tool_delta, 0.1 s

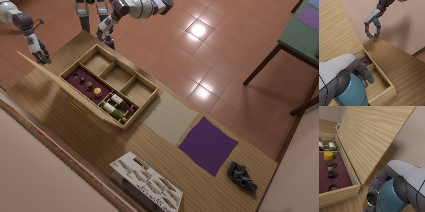R -666 1208 855, 23 97 -6, 13 -9 -99, 34, tips 22 31 153, 30 84 154, 5 85 154. L -288 1176 1054, -12 98 12, 71 0 70, 59, tips 21 -18 153, 30 -98 154, 5 -98 155. Base. Camera 2197, 7 91 40, 100 -8 0

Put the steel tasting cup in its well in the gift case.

R531503507497499512485t501512498i499491498m500496499 L500500500500500500501t500500500i500501500m500501500 B500500500
